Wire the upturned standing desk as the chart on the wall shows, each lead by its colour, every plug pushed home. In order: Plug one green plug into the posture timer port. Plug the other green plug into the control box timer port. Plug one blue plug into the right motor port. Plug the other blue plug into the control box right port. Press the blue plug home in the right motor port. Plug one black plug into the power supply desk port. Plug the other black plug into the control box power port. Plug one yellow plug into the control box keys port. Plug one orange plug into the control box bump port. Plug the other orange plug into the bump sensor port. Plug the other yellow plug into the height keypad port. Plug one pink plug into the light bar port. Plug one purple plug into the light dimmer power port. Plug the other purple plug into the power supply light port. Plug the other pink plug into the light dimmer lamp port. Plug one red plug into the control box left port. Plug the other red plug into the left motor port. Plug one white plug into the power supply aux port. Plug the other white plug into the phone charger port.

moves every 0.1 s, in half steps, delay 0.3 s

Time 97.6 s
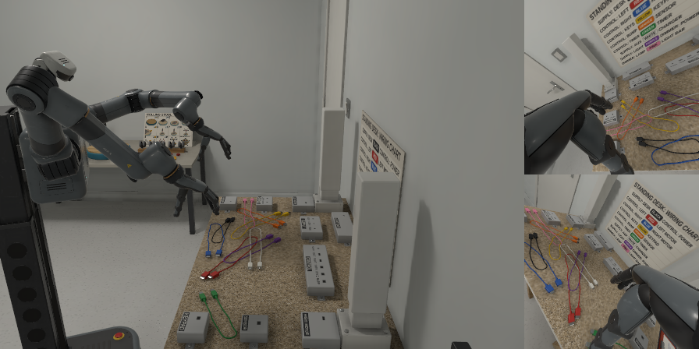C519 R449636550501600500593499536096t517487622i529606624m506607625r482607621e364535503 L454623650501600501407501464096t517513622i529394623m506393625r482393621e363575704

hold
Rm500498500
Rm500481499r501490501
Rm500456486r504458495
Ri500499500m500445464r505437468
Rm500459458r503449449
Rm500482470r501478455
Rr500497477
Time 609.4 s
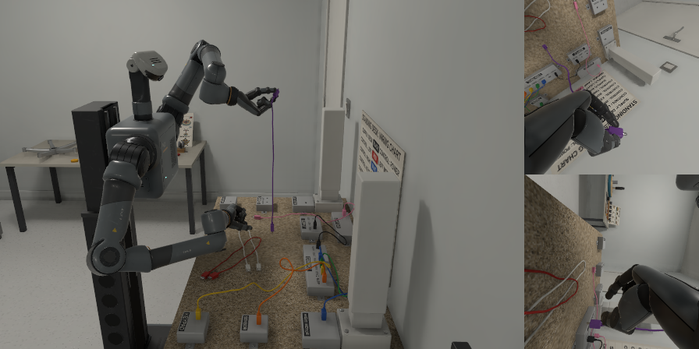C519 R487672595575553540464481591011t517527623i525566625m506544575r487540566e395649500 L511556617592464516467408481003t515468624i525442625m506455564r486457556e445526678

hold
Lt504491498
hold
hold
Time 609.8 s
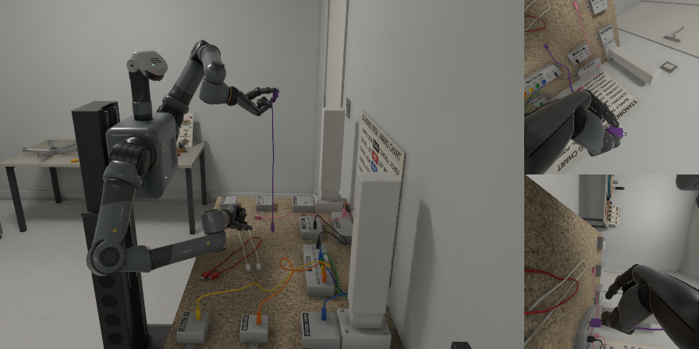C519 R487672595575553540464481591011t517527623i525566625m506544575r487540566e395649500 L511556617592464516467408481003t515468624i525442625m506455564r486457556e445526678

hold
Lt502490497i499510496
hold
hold
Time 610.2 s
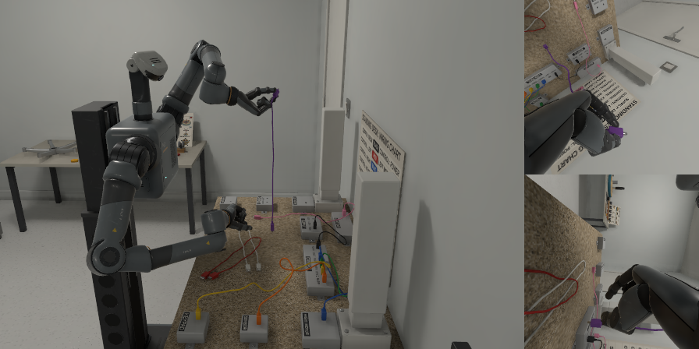C519 R487672595575553540464481591011t517527623i525566625m506544575r487540566e395649500 L511556617592464516467408481003t515468624i525442625m506455564r486457556e445526678

hold
hold
hold
hold
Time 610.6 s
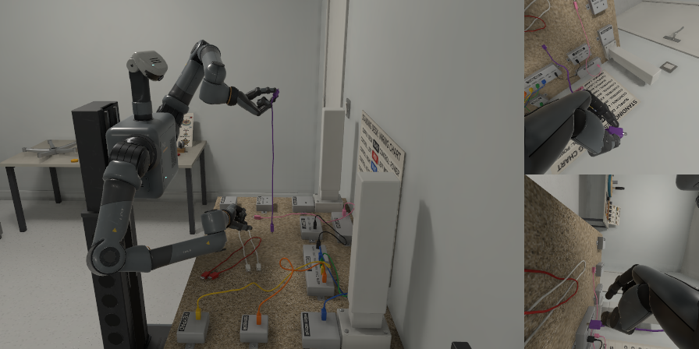C519 R487672595575553540464481591011t517527623i525566625m506544575r487540566e395649500 L511556617592464516467408481003t515468623i524442625m506455564r486457556e445526678

hold
hold
hold
hold
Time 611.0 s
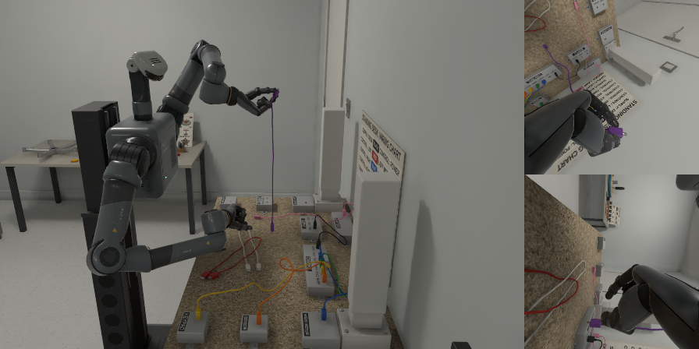C519 R487672595575553540464481591011t517527623i525566625m506544575r487540566e395649500 L511556617592464516467408481003t515467623i524442625m506455564r486457556e445526678

hold
hold
hold
hold
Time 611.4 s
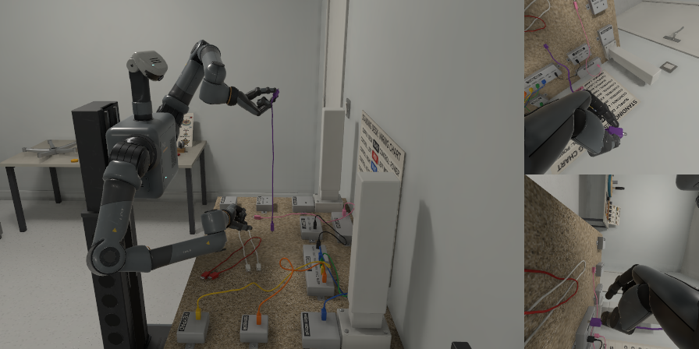C519 R487672595575553540464481591011t517527623i525566625m506544575r487540566e395649500 L511556617592464516467408481003t515467623i524442625m506455564r486457556e445526678

hold
hold
hold
hold
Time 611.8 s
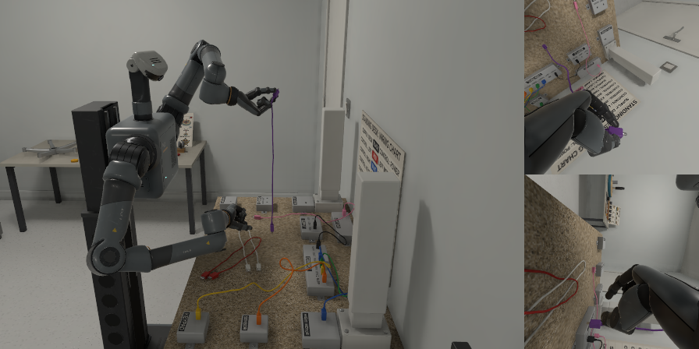C519 R487672595575553540464481591011t517527623i525566625m506544575r487540566e395649500 L511556617592464516467408481003t514467623i524442625m506455564r486457556e445526678

hold
hold
hold
hold
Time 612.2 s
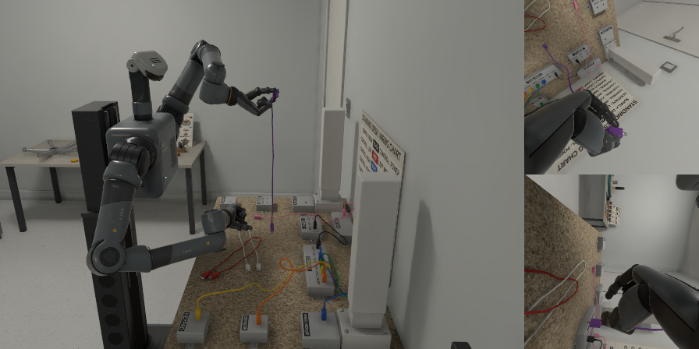C519 R487672595575553540464481591011t517527623i525566625m506544575r487540566e395649500 L511556617592464516467408481003t514467623i524442625m506455564r486457556e445526678

hold
hold
hold
hold
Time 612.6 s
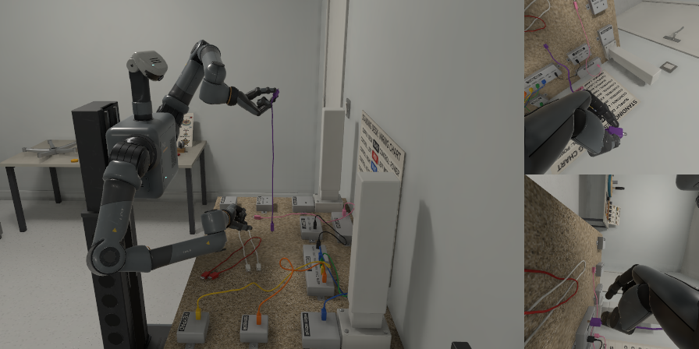C519 R487672595575553540464481591011t517527623i525566625m506544575r487540566e395649500 L511556617592464516467408481003t514467623i524442625m506455564r486457556e445526678

hold
hold
hold
hold
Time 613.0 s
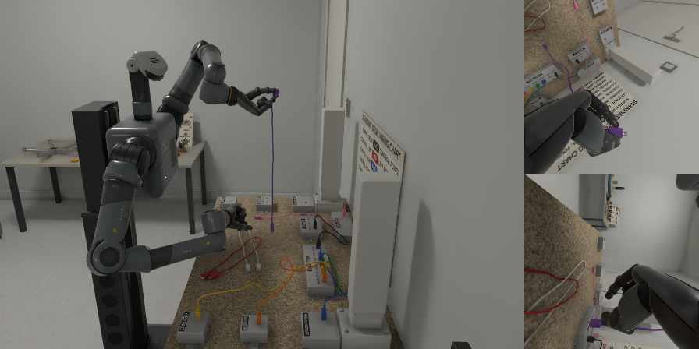C519 R487672595575553540464481591011t517527623i525566625m506544575r487540566e395649500 L511556617592464516467408481003t514467623i524442625m506455564r486457556e445526678

hold
hold
hold
hold
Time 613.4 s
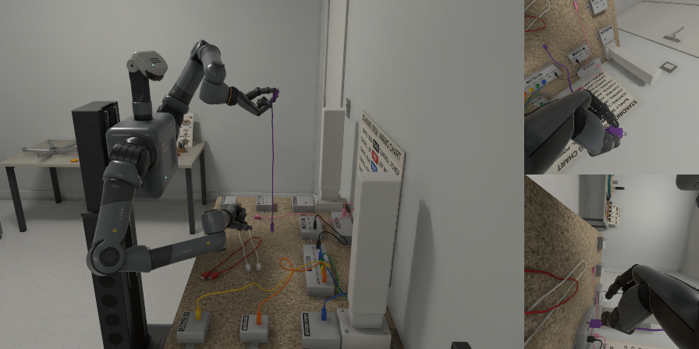C519 R487672595575553540464481591011t517527623i525566625m506544575r487540566e395649500 L511556617592464516467408481003t514467623i524442625m506455564r486457556e445526678

hold
hold
hold
hold
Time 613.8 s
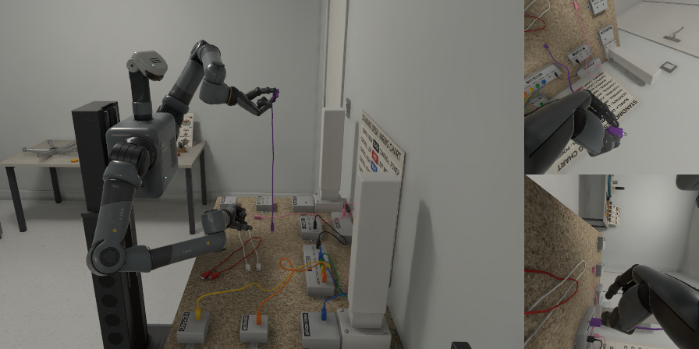C519 R487672595575553540464481591011t517527623i525566625m506544575r487540566e395649500 L511556617592464516467408481003t514467623i524442625m506455564r486457556e445526678

hold
hold
hold
hold
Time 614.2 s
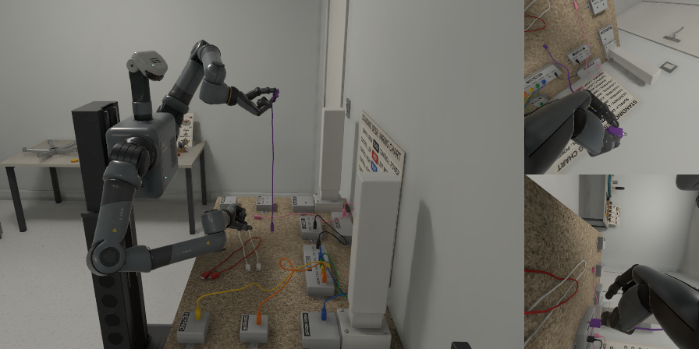C519 R487672595575553540464481591011t517527623i525566625m506544575r487540566e395649500 L511556617592464516467408481003t514467623i524442625m506455564r486457556e445526678

hold
hold
hold
hold
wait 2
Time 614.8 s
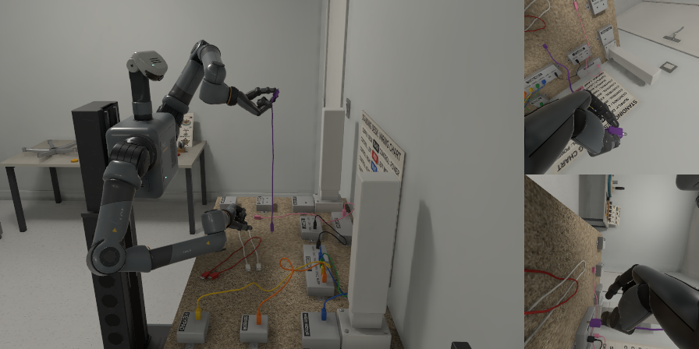C519 R487672595575553540464481591011t517527623i525566625m506544575r487540566e395649500 L511556617592464516467408481003t514467623i524442625m506455564r486457556e445526678

hold
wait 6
R504502505501506502500t500496500i500503500
R506504510500512504500
R509508518500518504500i500503500
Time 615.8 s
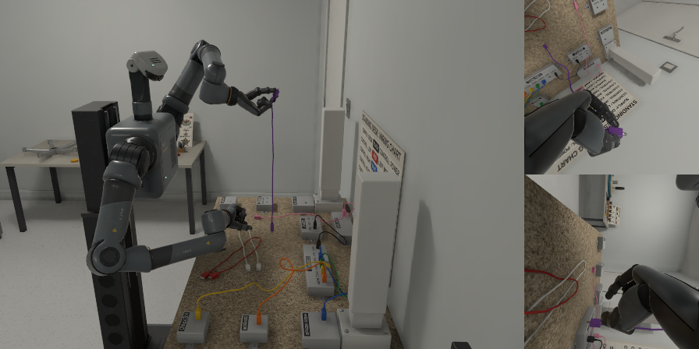C519 R487672595575553540464481591011t517527623i525566625m506544575r487540566e395649500 L511556617592464516467408481003t514467623i524442625m506455564r486457556e445526678

R514510525498524505500
R519512531498528507500
R524512534498530507500
R531512531498530507500
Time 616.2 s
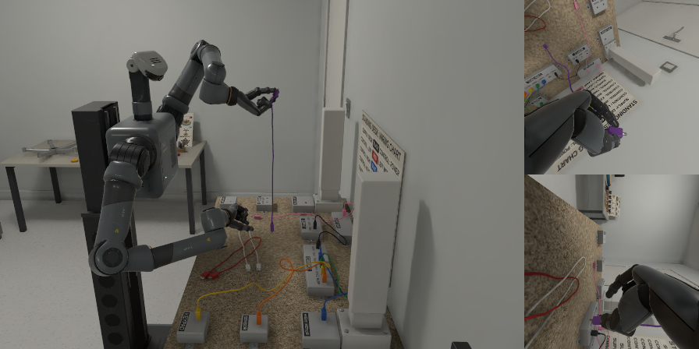C519 R489674597577555532474481595016t516524623i525569625m506544575r487540566e396650500 L511556617592464516467408481003t514467623i524442625m506455564r486457556e445526678

R537510524498526507500
R539510517498520505500
R539508513497514503500
R538506509499508503500e525514531
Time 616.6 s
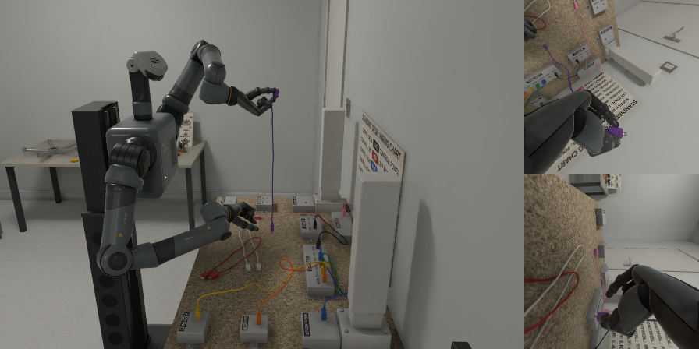C519 R495676604579559515496481598017t516523623i526569625m506544575r487540566e395658514 L511556617592464516467408481003t514467623i524442625m506455564r486457556e445526678

R536502505501504502500
R532500500500502500500
R526498501
R520498501
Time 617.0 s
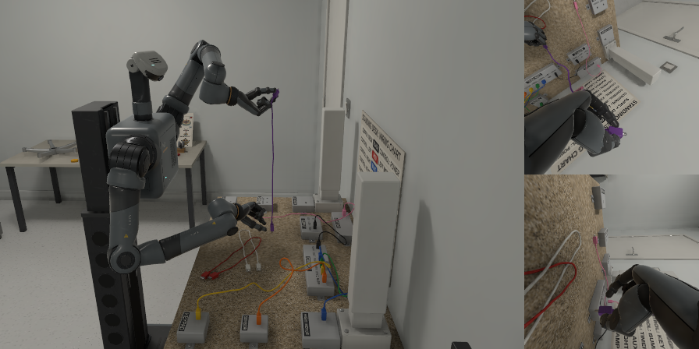C519 R503678606579561507505482598017t516523623i526569625m506544575r487540566e397663526 L511556617592464516467408481003t514467623i524442625m506455564r486457556e445526678

R513500499
R506500500
hold
R500500500
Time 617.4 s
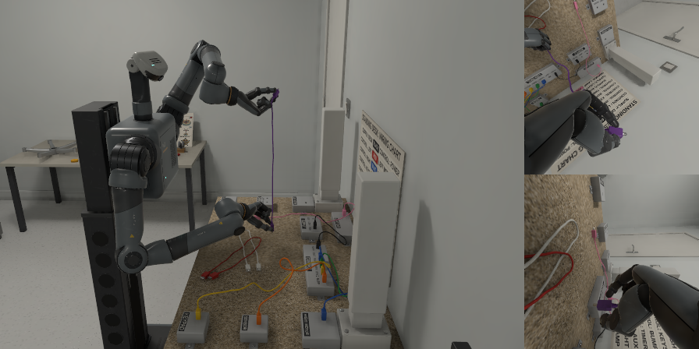C519 R508678606579561507506482598017t516523623i526569625m506544575r487540566e402664528 L511556617592464516467408481003t514467623i524442625m506455564r486457556e444526678

hold
hold
hold
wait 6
R500502500500496500500
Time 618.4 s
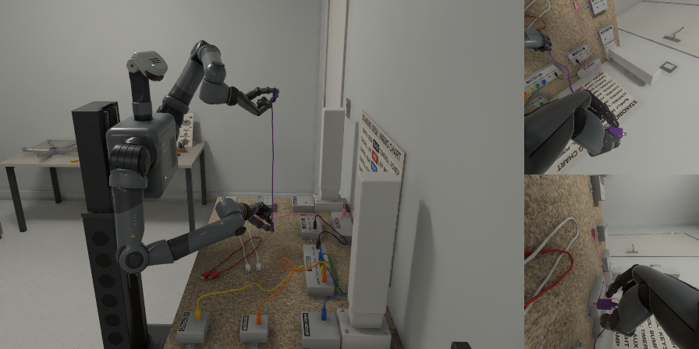C519 R509678606579561507506482598017t516523623i526569625m506544575r487540566e403664528 L511556617592464516467408481003t514467623i524442625m506455564r486457556e444526678

R503504501500492500500
R503504501500492500500
R501502502500492500500
R500502500500494500500
hold
R500500500
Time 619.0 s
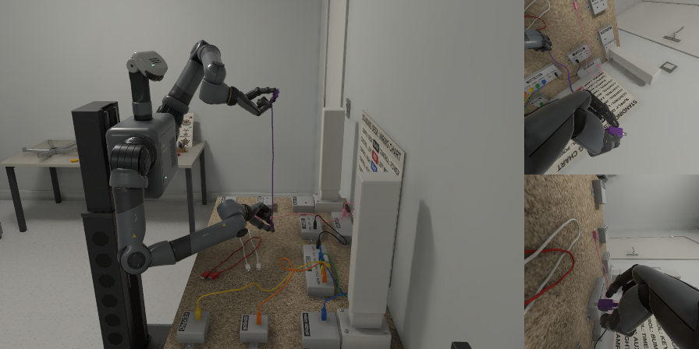C519 R509678606578561510502482598017t516523623i526569625m506544575r487540566e405664525 L511556617592464516467408481003t514467623i524442625m506455564r486457556e444526678

hold
hold
Rt500505500i499494500
hold
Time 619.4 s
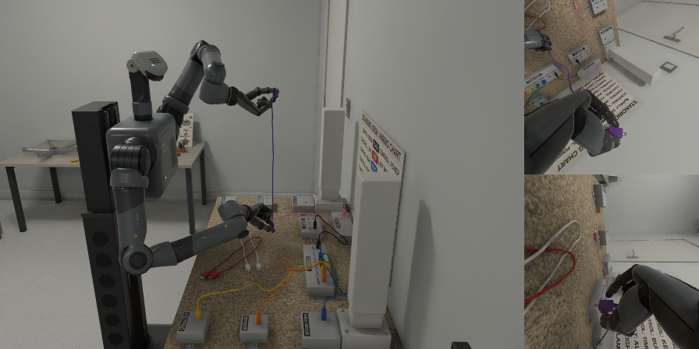C519 R509679606578561512499482598017t516523623i526569625m506544575r487540566e407663523 L511556617592464516467408481003t514467623i524442625m506455564r486457556e444526678

Rt500505500i499494499
Rt500504500i499493499
Rt500503500
Rt500503500
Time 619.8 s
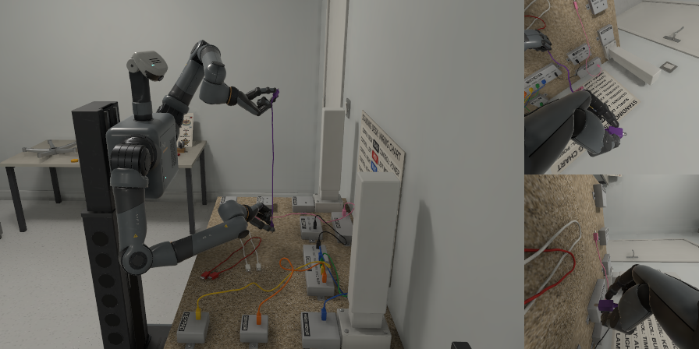C519 R509679606578561512499482598011t517527623i525565625m506544575r487540566e407663523 L511556617592464516467408481003t514467623i524442625m506455564r486457556e444526678

Rt501500500i500501500
Rt501507498i499494498m500500499r500500499
Rt502514496i499487495m500500497r500500497
Rt502518494i499482492
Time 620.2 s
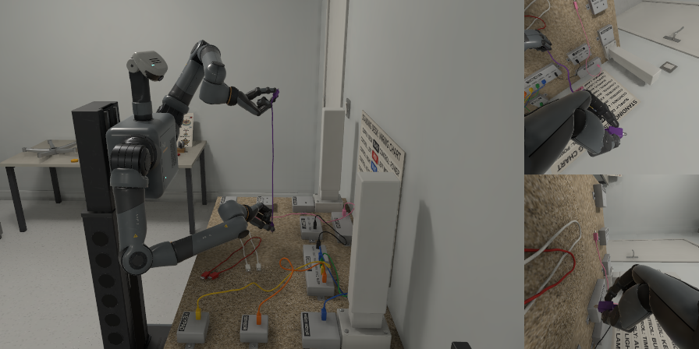C519 R509679606578561512499482598005t516530624i525559625m506544575r487540566e407663523 L511556617592464516467408481003t514467623i524442625m506455564r486457556e444526678

Rm500500497r500500497
Rt503518494i499483493m500500497r500500497
Rm500500497
Rm500500497r500500497
